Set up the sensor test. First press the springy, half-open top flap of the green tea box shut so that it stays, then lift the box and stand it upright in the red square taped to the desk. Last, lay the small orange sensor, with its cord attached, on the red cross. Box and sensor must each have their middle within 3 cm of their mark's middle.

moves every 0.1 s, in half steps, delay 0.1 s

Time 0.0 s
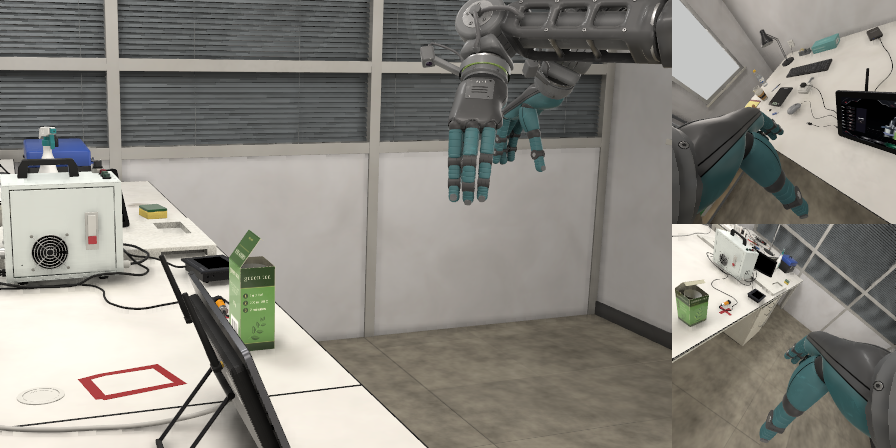C511 R579544635499600499458501591096t515488623i521606624m504606625r487607622e617484699 L541539533500600500523500597096t515512623i521394624m504394625r487393622e621486506

hold
R500502500
R500506500 L500498500
R500512500e500512500 Le499508497
R500518500e500520500 Le498514495
R500522500e499526502 Le496518494
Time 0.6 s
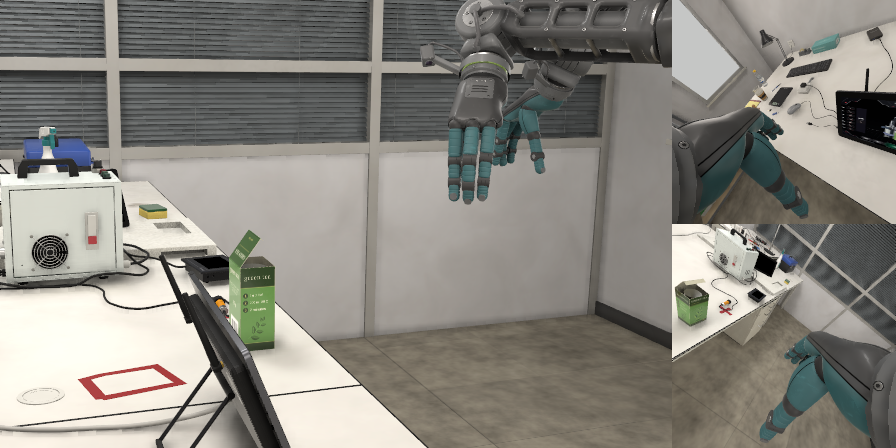C511 R579545635499600499458501591096t515488623i521606624m504606625r487607622e617485698 L540539533500600500523500597096t515512623i521394624m504394625r487393622e621486506

R500526500e500528500 Le496518494
R500530500e500532500 Le496522494
R500534500e500536500 Le495524493
R500538500e500538500 Le495526493
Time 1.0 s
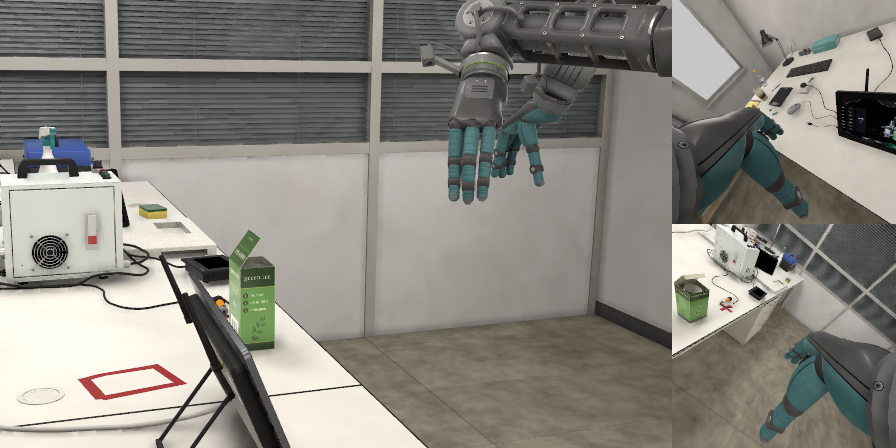C511 R579551635499600499458501591096t515488623i521606624m504606625r487607622e617491699 L541539533500600500523500597096t515512623i521394624m504394625r487393622e621490504

R500540500e500540500 Le494526495
R500542500e500540500 Le494526495
R500544500e500542500 Le494526495
R500544500e500542500 Le494524495
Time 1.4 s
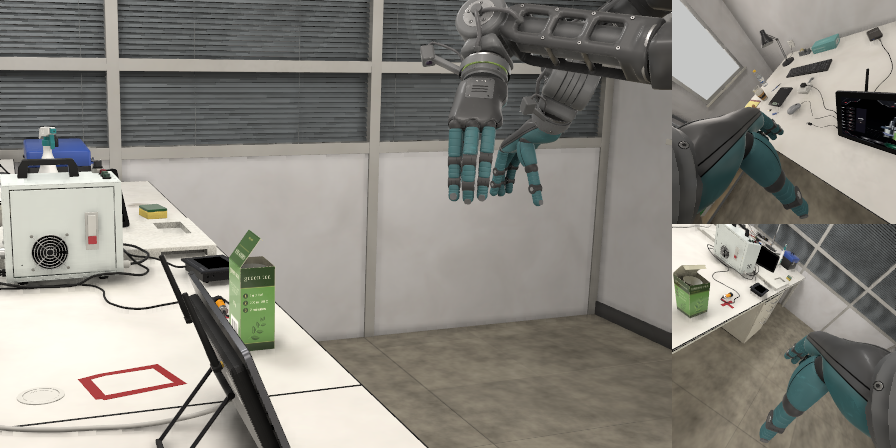C511 R579559635499600499458501591096t515488623i521606624m504606625r487607622e617499699 L540539533500600500523500597096t515512623i521394624m504394625r487393622e619496503

R500544500e500542500 Le489514490
R500542500e500542500 Le485500484
R500540500e500542500 Le485492481
R500536500e500540500 Le487494485
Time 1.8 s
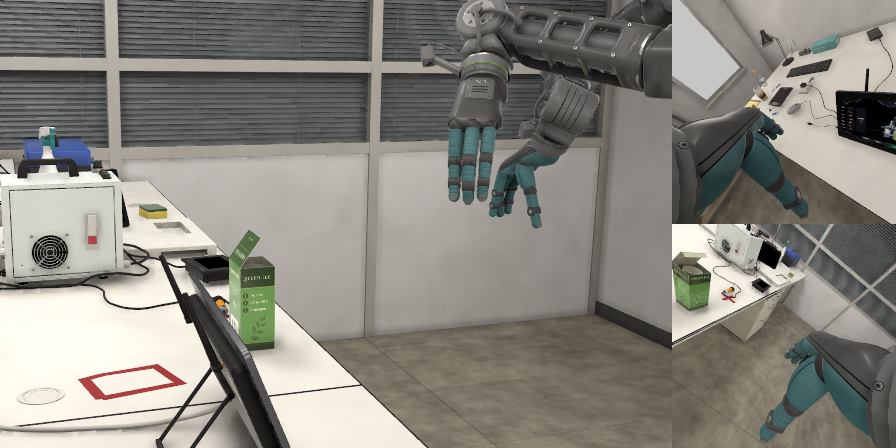C511 R579569636499600499458501591096t515488623i521606624m504606625r487607622e617508698 L541539533500600500523500597096t515512623i521394624m504394625r487393622e617499501

R500532500e500536500 L500500500e490496489
R500528500e500530500 Le491496491
R500524500e500524500 Le495496493
R500518500e500518500 Le495498496
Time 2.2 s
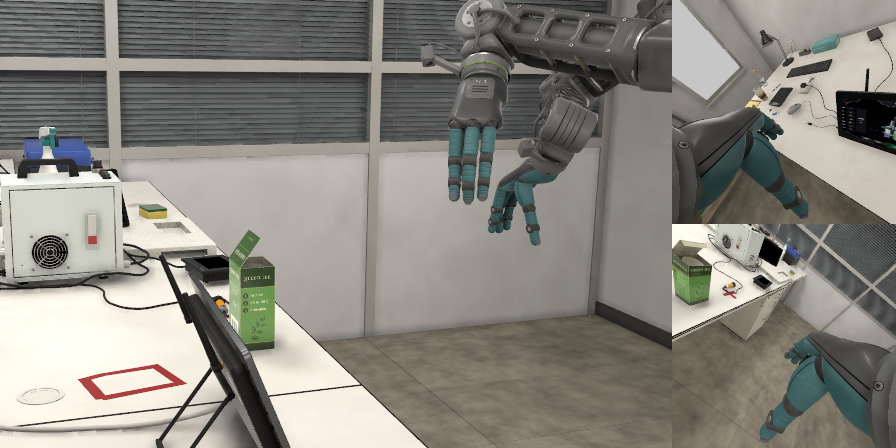C511 R579576635499600499458501591096t515488623i521606624m504606625r487607622e617516699 L541539533500600500523500597096t515512623i521394624m504394625r487393622e615498498

R500512500e500512500 L500502500
R500508500e500508500
hold
hold
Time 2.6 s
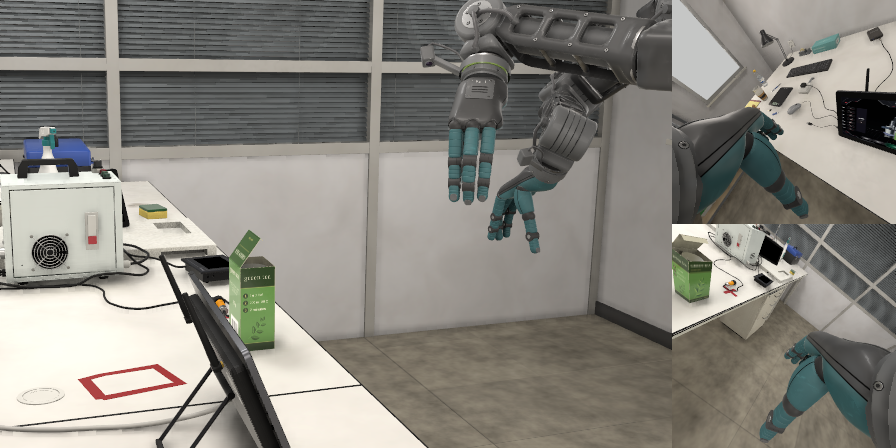C511 R579579636499600499458501591096t515488623i521606624m504606625r487607622e617519699 L541539533500600500523500597096t515512623i521394624m504394625r487393622e614498497

hold
B502500500
B509500500
B520500500
B530500500
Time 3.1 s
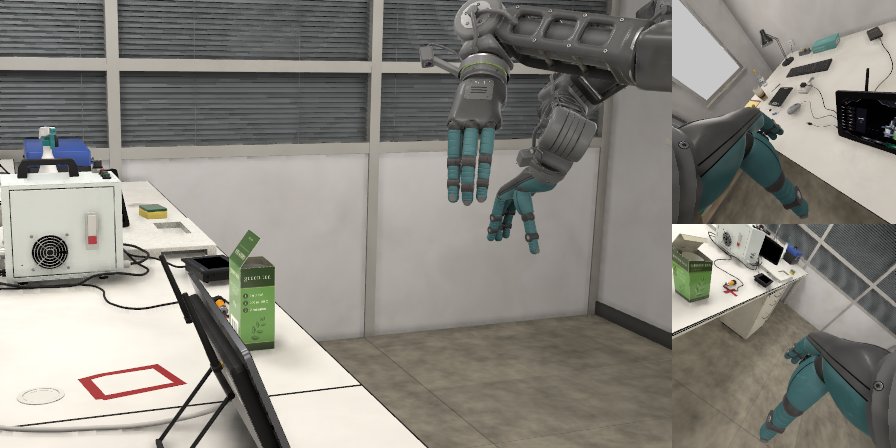C511 R579579635500600499458501591096t515488623i521606624m504606625r487607622e615519698 L540539533500600500523500597096t515512623i521394624m504394625r487393622e613498497

B540500499
B548500499
B556500499
B561500499
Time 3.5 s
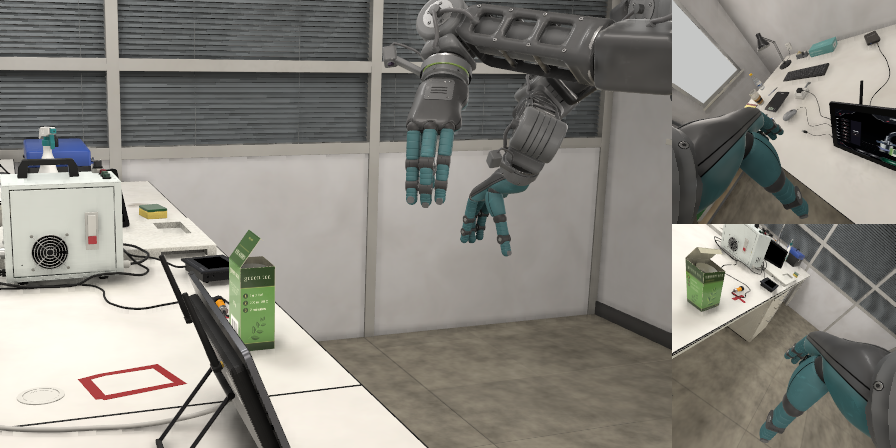C511 R564579630499600499458501591096t515488623i521606624m504606625r487607622e601519693 L525539528500600500523500597096t515512623i521394624m504394625r487393622e598498492

B565500499
B568500499
B570501499
B569501499
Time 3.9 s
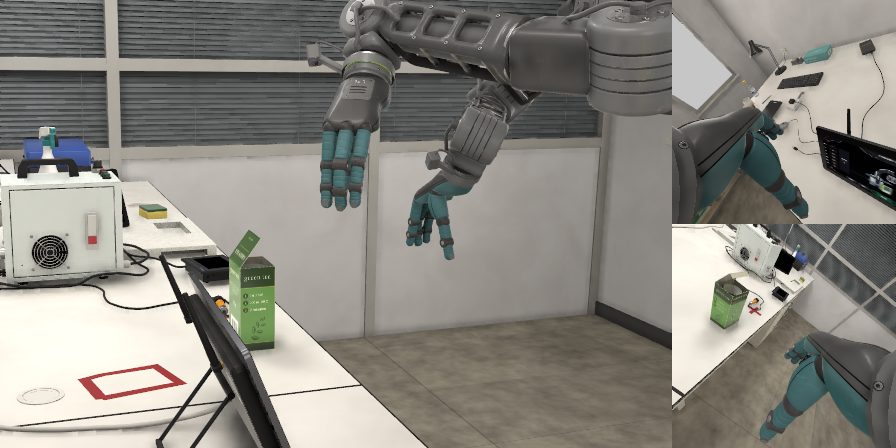C511 R538579621499600499458501591096t515488623i521606624m504606625r487607622e575519684 L499539519500600500523500597096t515512623i521394624m504394625r487393622e572498483

B566500499
B563500499
B558501499
B551501500
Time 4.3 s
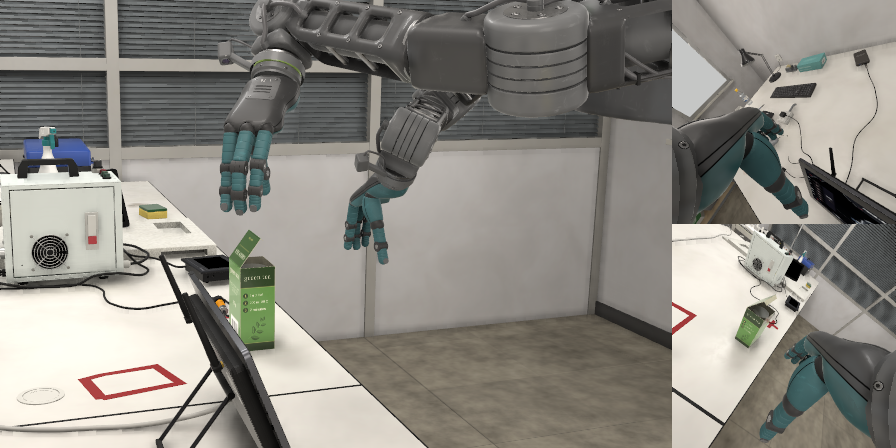C511 R511579612499600499458501591096t515488623i521606624m504606625r487607622e549519674 L471539509500600500524500597096t515512623i521394624m504394625r487393622e545498473

B543500500
L503502504 B534500500
B524500499
B514500500
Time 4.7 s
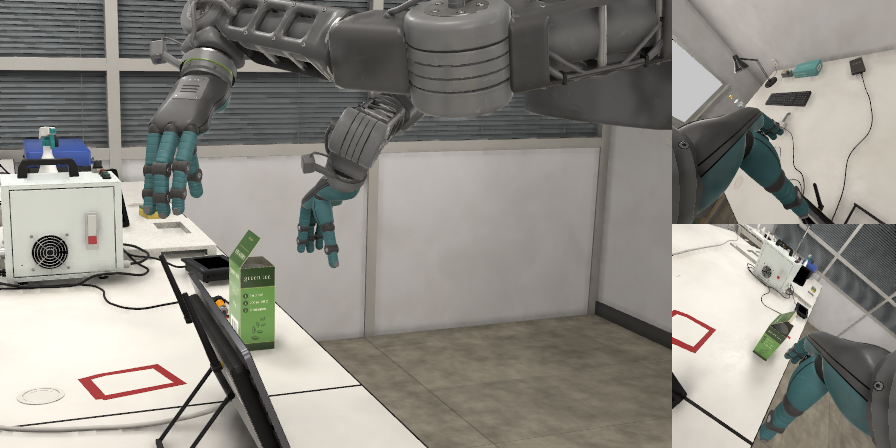C511 R492579605499600499458501591096t515488623i521606624m504606625r487607622e531519667 L453539503500600500524500597096t515512623i521394624m504394625r487393622e527498466

hold
hold
hold
hold
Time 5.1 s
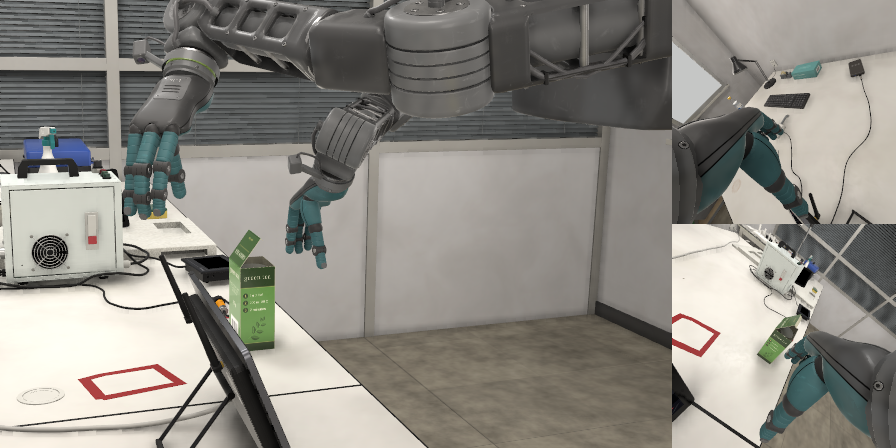C511 R490579604500600499458501591096t515488623i521606624m504606625r487607622e528519666 L450539501500600500524500597096t515512623i521394624m504394625r487393622e524498465

hold
hold
hold
R497496512504492502500
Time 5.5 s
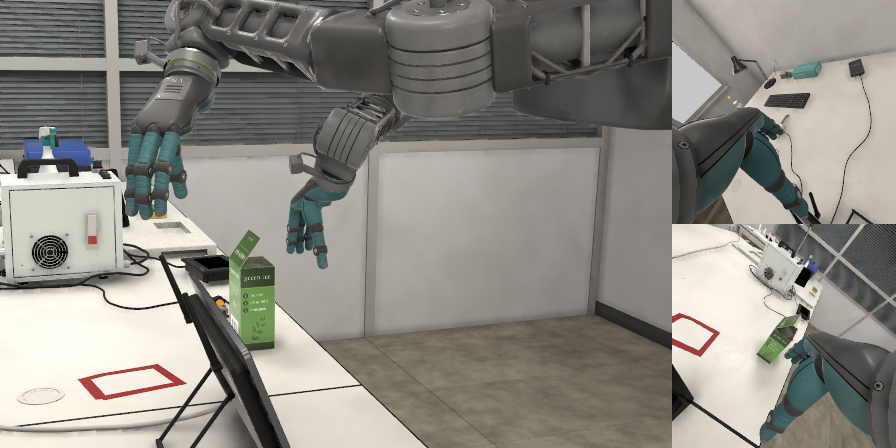C511 R490579604499600499458501591096t515488623i521606624m504606625r487607622e528519666 L450539502500600500524500597096t515512623i521394624m504394625r487393622e524498465

R493490523506484501500
R488484534510474503500
R485482541512468503500
R483480545513466504500
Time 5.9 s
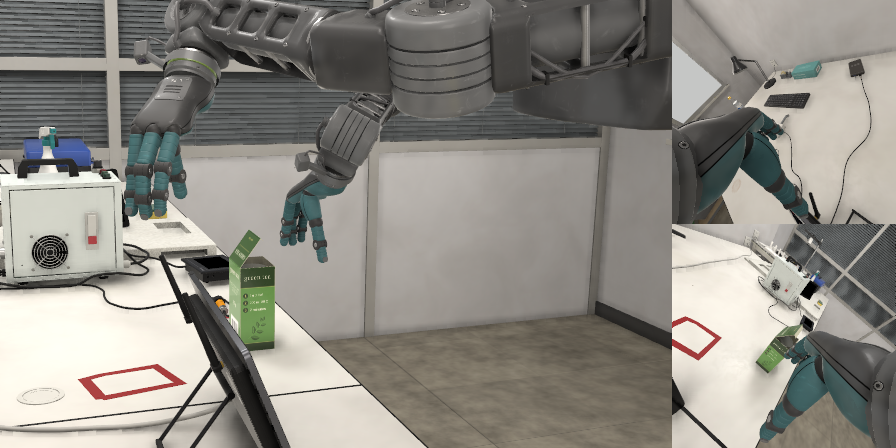C511 R488576609498600504446496584096t515488623i521606624m504606625r487607622e528512670 L450539502500600500524500597096t515512623i521394624m504394625r487393622e524498465

R485478546513468504500
R487480545514468502500
R486484547514466502500
R486486547513466504500
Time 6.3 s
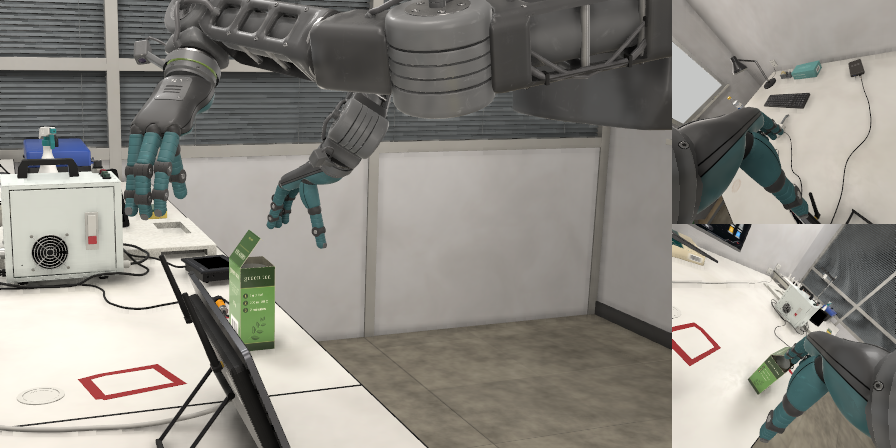C511 R484572619493599513427486567096t515488623i521606624m504606625r487607622e527494676 L450539502500600500524500597096t515512623i521394624m504394625r487393622e524498465

R487488545513466504500
R489492546514466502500
R487492545513468504500
R486494547513468504500
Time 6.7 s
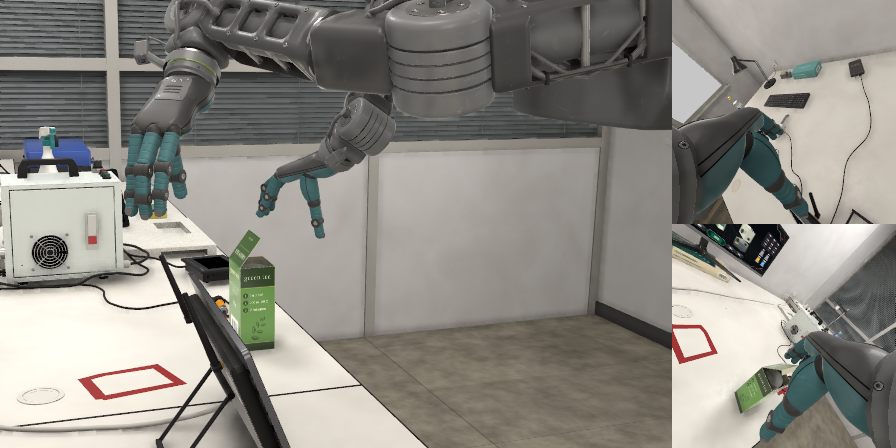C511 R481570629486597521413478545096t515488623i521606624m504606625r487607622e527473676 L450539502500600500524500597096t515512623i521394624m504394625r487393622e524498465

R485496546512466503500
R485498546512466503500
R486498547513468504500
R488498548514468502500
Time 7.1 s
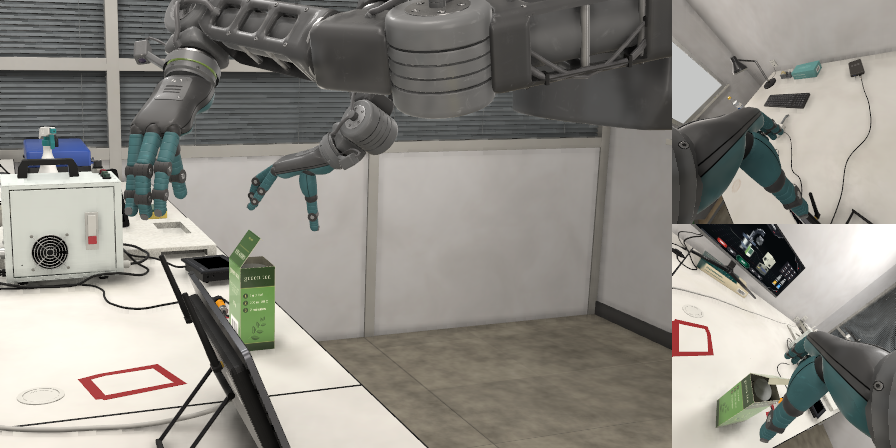C511 R478569639478594525406472520096t515488623i521606624m504606625r487607622e526458673 L450539502500600500524500597096t515512623i521394624m504394625r487393622e524498465

R487498545514468502500
R490498540512472503500
R494500531508478502500
R497500516
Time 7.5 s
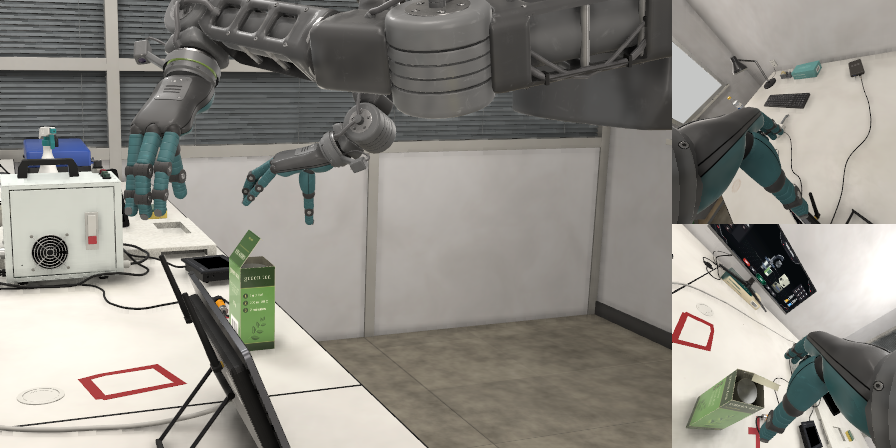C511 R475569648471591529405470499096t515488623i521606624m504606625r487607622e526450670 L450539502500600500524500597096t515512623i521394624m504394625r487393622e524498465

hold
R500500500500500500500
R500500500
R499502502500498500500
R495516502503492499500
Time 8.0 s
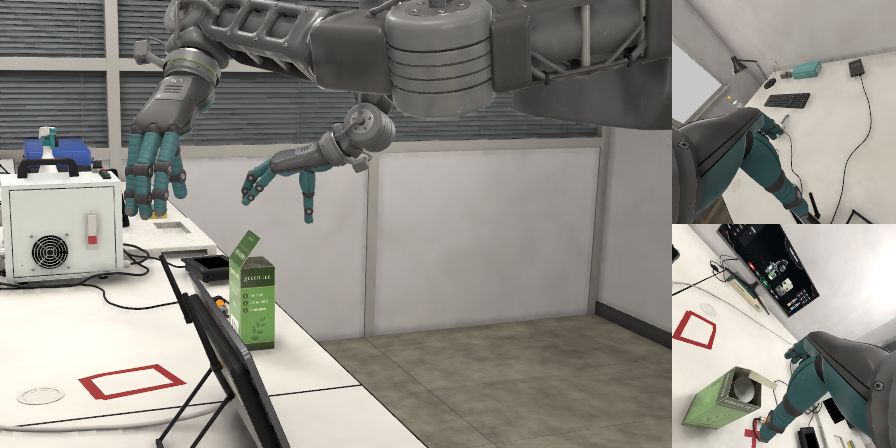C511 R475569650469591529405470493096t515488623i521606624m504606625r487607622e526448669 L450539502500600500524500597096t515512623i521394624m504394625r487393622e524498465

R491534505504484497500
R491554509504476495500
R497566516507472495500
R512566517506480496500
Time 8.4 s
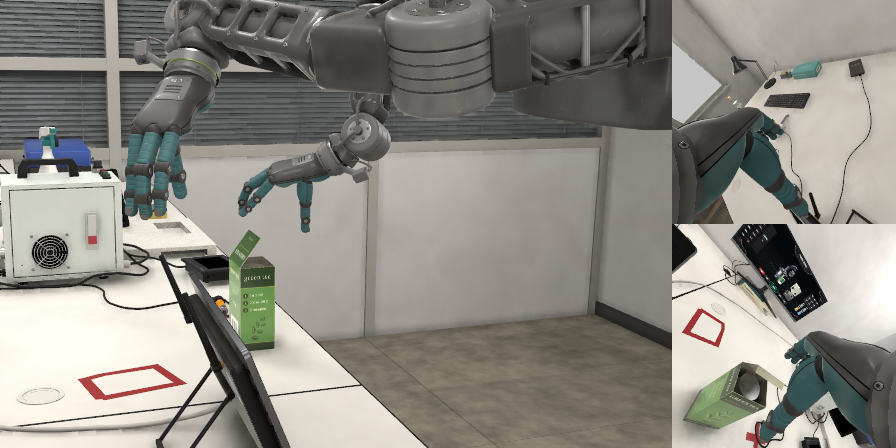C511 R473575651468591527406472482096t515488623i521606624m504606625r487607622e525454671 L450539502500600500524500597096t515512623i521394624m504394625r487393622e524498465

R527560513504490497500
R532554511501496498500
R527548509
R515540505
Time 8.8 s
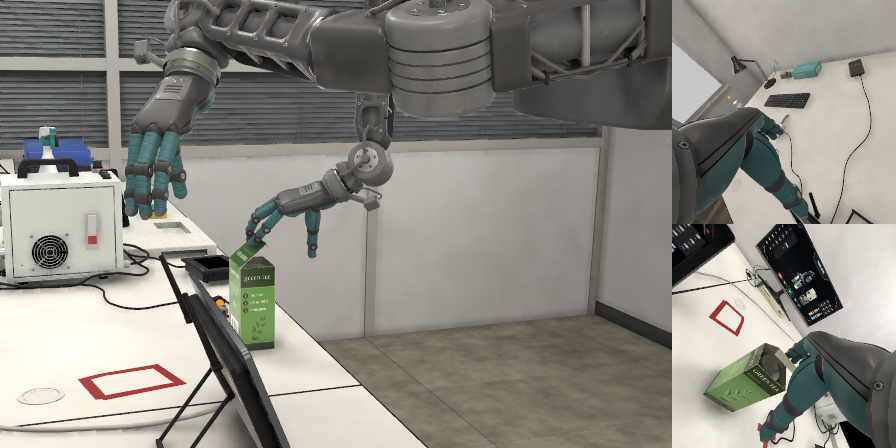C511 R478588654467591527407475472096t515488623i521606624m504606625r487607622e526465675 L450539502500600500524500597096t515512623i521394624m504394625r487393622e524498465

R508534502
R503524499
R501516498
R500496500
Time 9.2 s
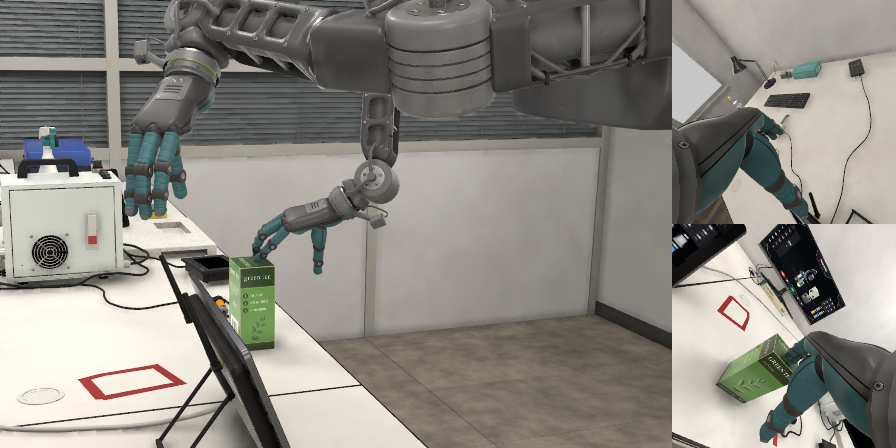C511 R480595654466590527408474472096t515488623i520608623m504606625r487607622e527472676 L450539502500600500524500597096t515512623i521394624m504394625r487393622e524498465

R497478496503500495500i502496501
R482460487506498487500i502497501e482448482
R468452478509496482500
R465460472510496478500i500501500
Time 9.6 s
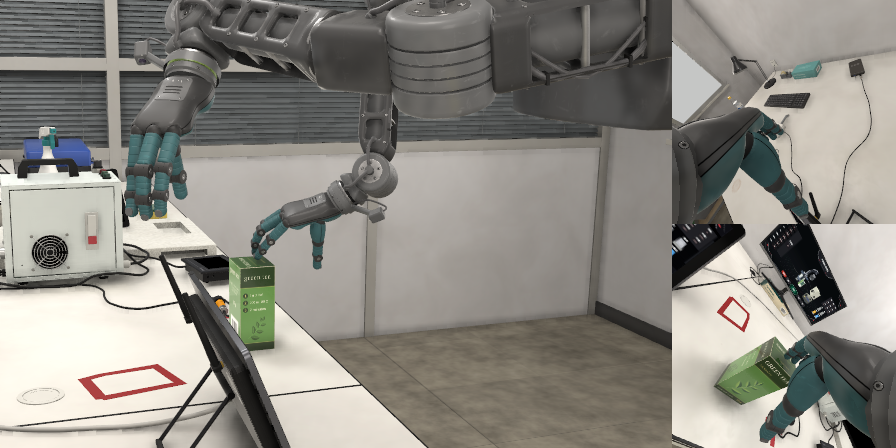C511 R478591653469591528407478471096t515488623i521604624m504606625r487607622e526467675 L450539501500600500524500597096t515512623i521394624m504394625r487393622e524498465

R471474473511496481500
R484488483506496487500
R494496495
hold
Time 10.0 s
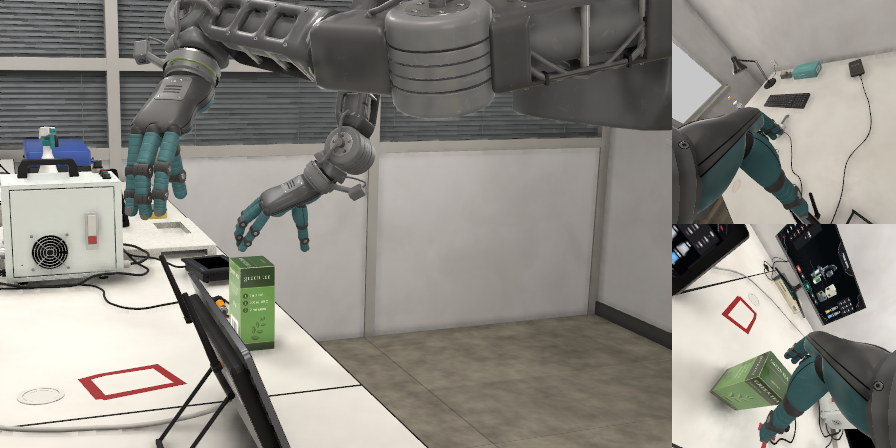C511 R473585649480592534406492467096t515488623i521606624m504606625r487607622e523459672 L450539501500600500524500597096t515512623i521394624m504394625r487393622e524498465

hold
R483506494504500497500
R466514488505500494500
R456526485506498492500
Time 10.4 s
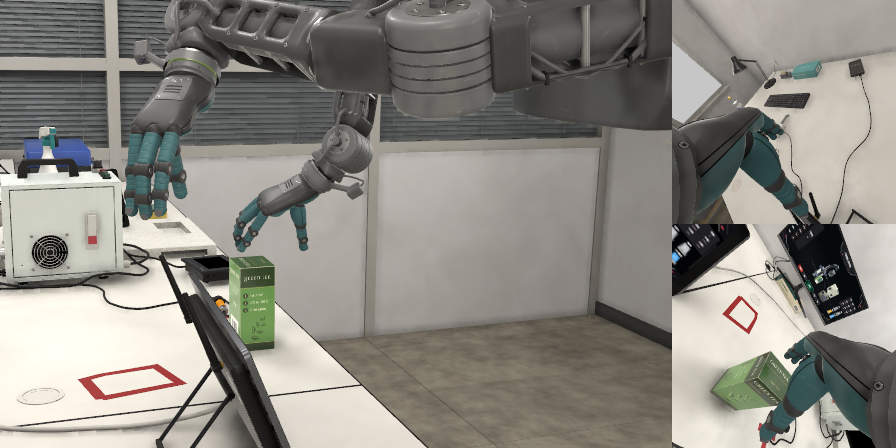C511 R472586648481592534406493467096t515488623i521605624m504606625r487607622e523460672 L450539502500600500524500597096t515512623i521394624m504394625r487393622e524498465

R457538488503498493500
R470546497503498495500
R486548506
R496542509
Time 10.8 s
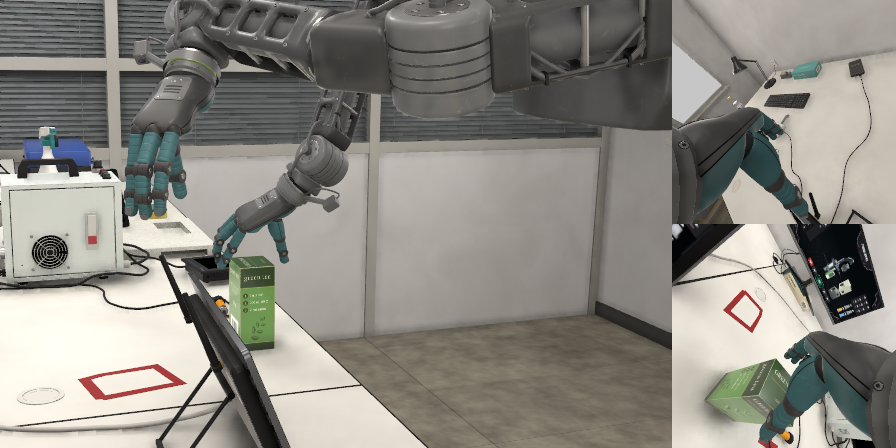C511 R464593646486592537406499465096t515488623i521605624m504606625r487607622e523471674 L450539502500600500524500597096t515512623i521394624m504394625r487393622e524498465

R500530509
R500516504
hold
hold
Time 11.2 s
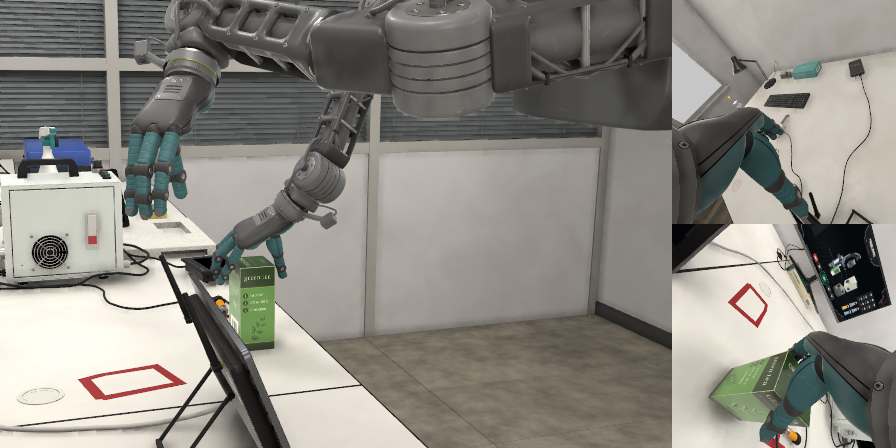C511 R463600648486592537406500465096t515488623i521605624m504606625r487607622e526479676 L450539502500600500524500597096t515512623i521394624m504394625r487393622e524498465

hold
Rt500511501i500489501m500488500r500488500
hold
Rt500514501i500487500m500488500r500489500
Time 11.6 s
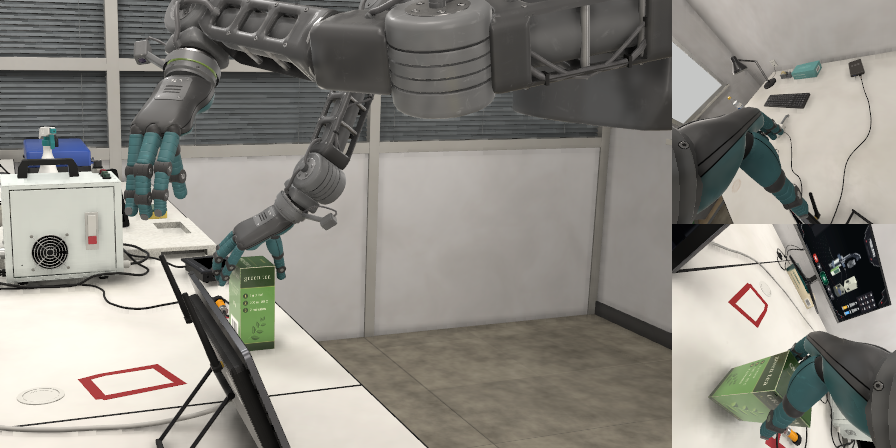C511 R463600648486592537406499465090t515494624i521599626m504600625r488600622e526479676 L450539502500600500524500597096t515512623i521394624m504394625r487393622e524498465

Rt500512500i500489500m500488500r500489500
Rt500512500i500488500m500488500r500488500
Rt500510500i500495500m500489500r500489500
Rt500499500i500495500m500495500r500495500
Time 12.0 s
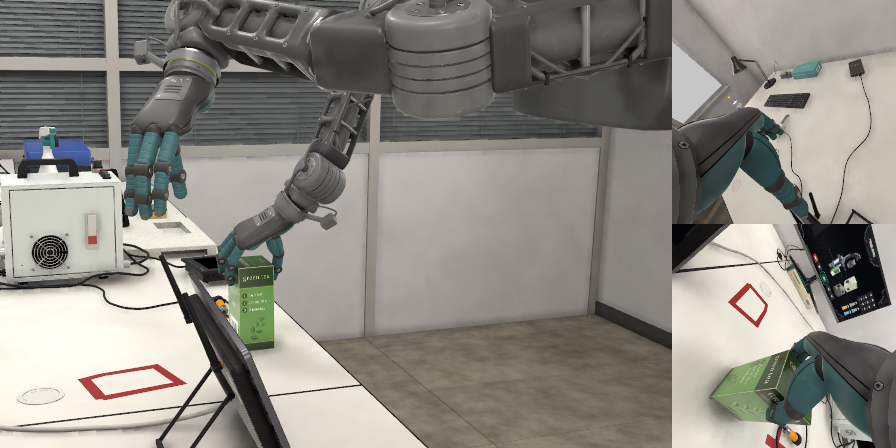C511 R463600648486592537406499465062t515507624i521585626m504585625r488585622e526479676 L450539502500600500524500597096t515512623i521394624m504394625r487393622e524498465

Rt500504500i500498500m500500499r500499500
Rt500514500i500494500m500499500r500499500
Rt500523498i500491499m500497499r500497500
R499496502t500524497i499489499m500495499
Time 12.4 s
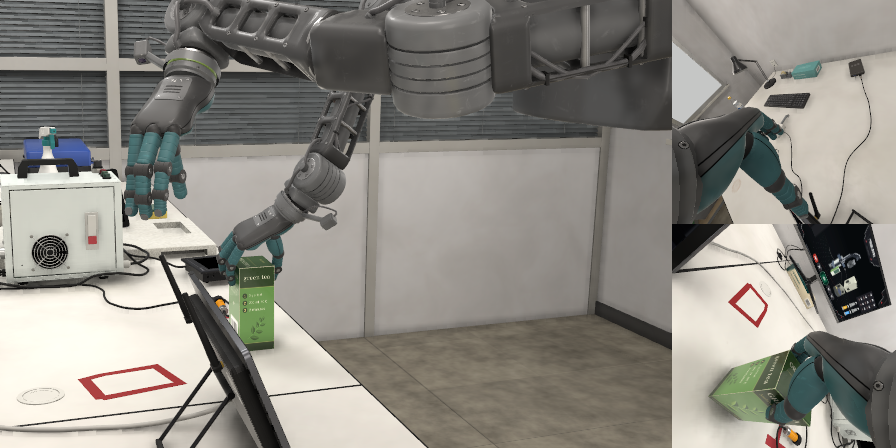C511 R463600648486592537406499465060t515508625i521583626m504584625r487584622e526479676 L450539502500600500524500597096t515512623i521394624m504394625r487393622e524498465

R499488502i499487499m500493499
R500476500
R498464499
R498462499r500496499
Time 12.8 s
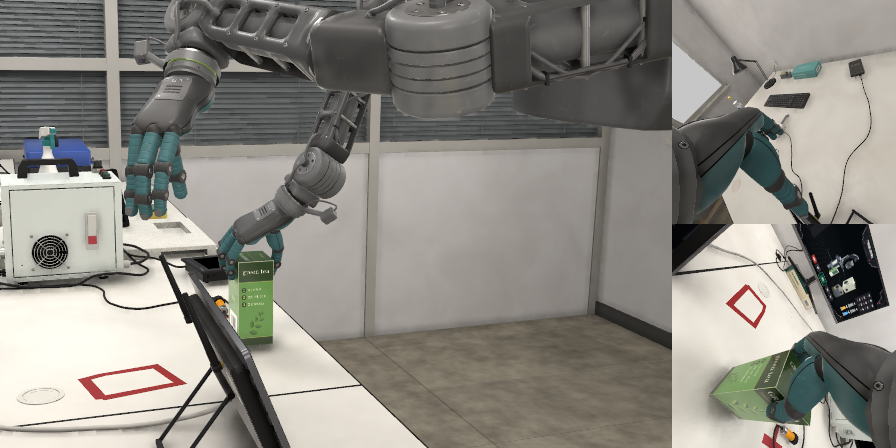C511 R463597648486592537406499465059t516510624i521584625m504584625r487584622e525476675 L450539502500600500524500597096t515512623i521394624m504394625r487393622e524498465

R498470499
R500482500
hold
R500498500
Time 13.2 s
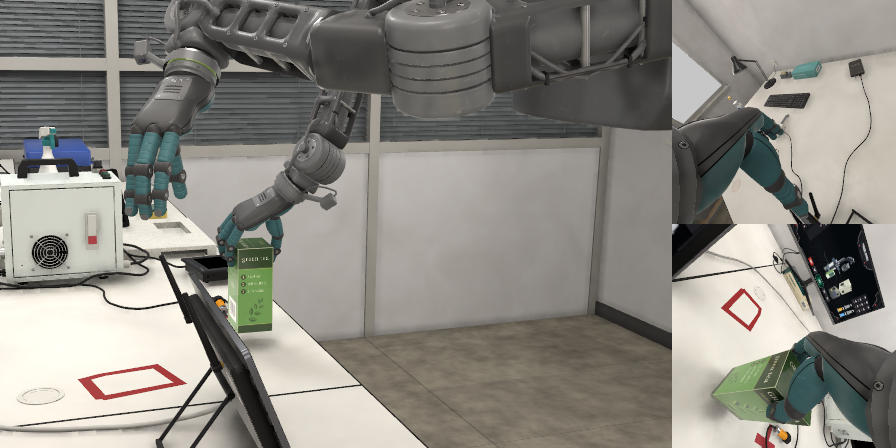C511 R463591648486592537406499465059t516509624i521583625m504584625r487583621e523469674 L450539502500600500524500597096t515512623i521394624m504394625r487393622e524498465

hold
hold
R481496480500494500500
R461492457500484500500e494518499
R444490433500476500500t498522497i500487499r501496500
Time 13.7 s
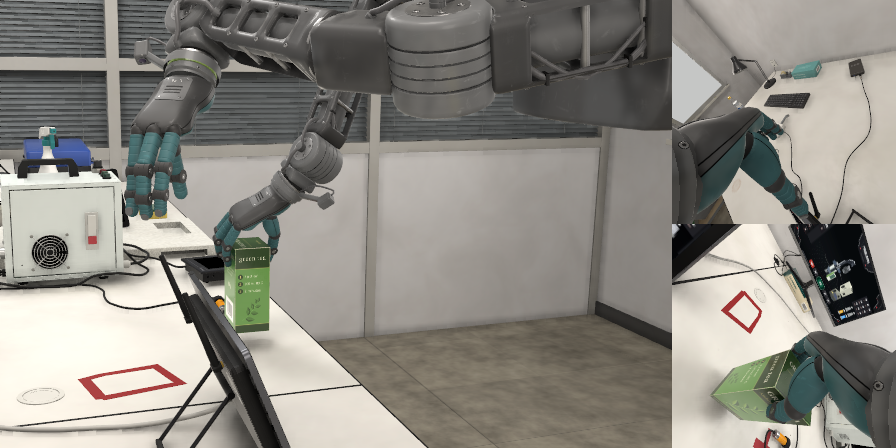C511 R460591645484592537407499462059t516509624i521583625m504583625r487583621e523469674 L450539502500600500524500597096t515512623i521394624m504394625r487393622e524498465

R435490422500472500500
R440492431500474500500
R452492448500480500500
R458494458500482500500e550610511
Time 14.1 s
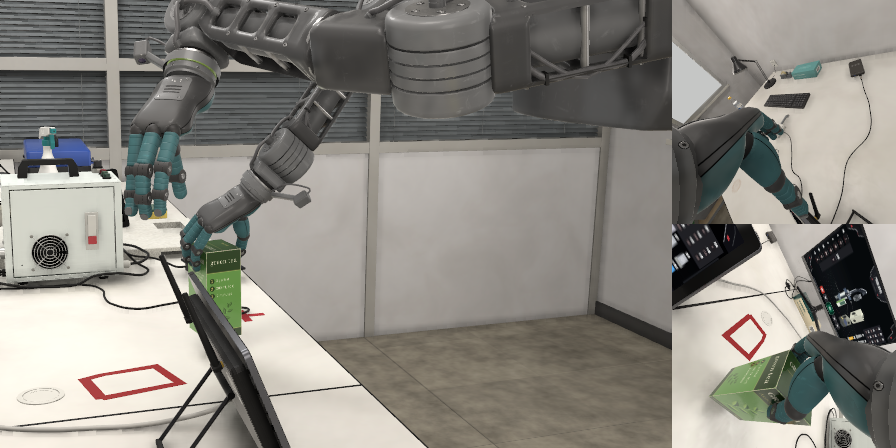C511 R448589631479592534416500446059t515509624i521583625m504584625r488584621e524481676 L450539501500600500524500597096t515512623i521394624m504394625r487393622e524498465

R451498450502480501500e535620492
R440504431501476503500e510624469
R433508419499474502500e484610455
R431512418500474500500e464586445
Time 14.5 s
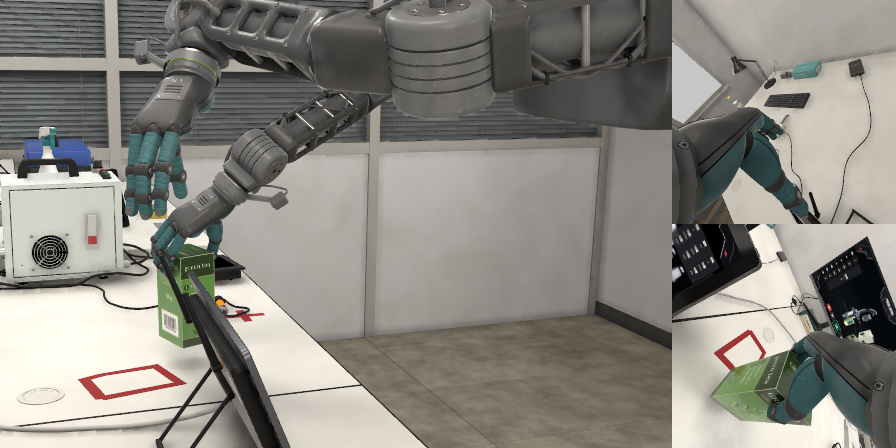C511 R436589618474592530425500434059t514509624i521583625m504583625r488583621e532506674 L450539502500600500524500597096t515512623i521394624m504394625r487393622e524498465

R433514423500474500500
R435518427499478502500
R450528443501484503500
R472536462501490503500t501523497i500488499r500496500
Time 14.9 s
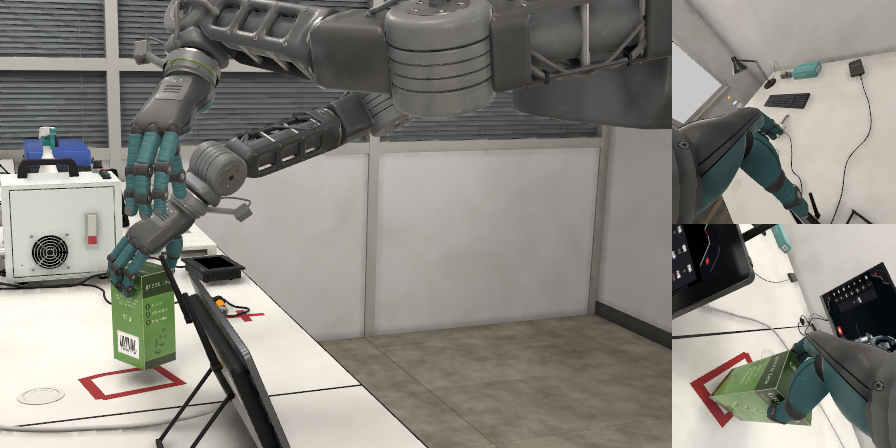C511 R422593602469592525437500423059t514509624i521583625m504583625r488583621e522522662 L450539502500600500524500597096t515512623i521394624m504394625r487393622e524498465

R490534484500494500500
R497524496
R498514499
hold
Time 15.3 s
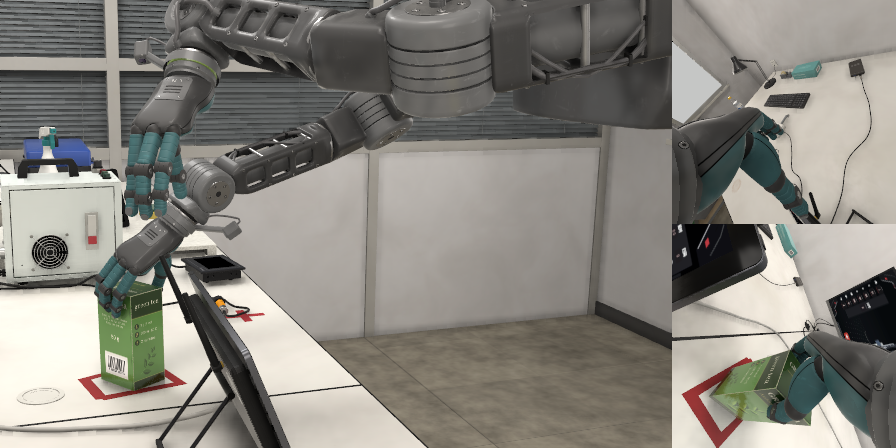C511 R420599598469592524440500420059t515509624i521583625m504583625r488583622e519527655 L450539502500600500524500597096t515512623i521394624m504394625r487393622e524498465

R502500501499500502500
hold
hold
Rt500511500i500494500m500497500r500498500
